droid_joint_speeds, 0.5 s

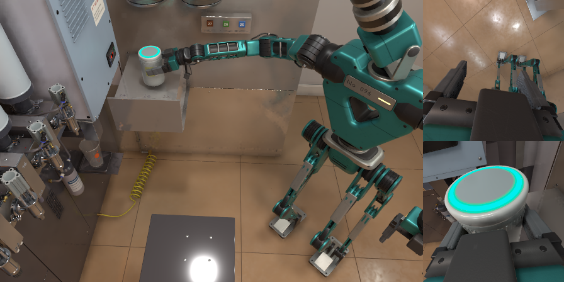R joints -37 54 47 77 -145 17 -152, 325 -808 138, 68 -67 -31, -70 -71 0, 91. L joints 91 67 -72 112 -82 108 -134, 394 313 265, 0 0 -100, 0 -100 0, 94. Torso joints 135. Camera 931 245 1009, -44 -49 -76, -74 67 0

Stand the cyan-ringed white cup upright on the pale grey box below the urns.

[0.08, -0.02, -0.11, -0.10, -0.03, -0.09, 0.00, 0.20, 0.00, -0.01, 0.00, 0.00, 0.00, 0.00, 0.01, 0.00, 0.000]
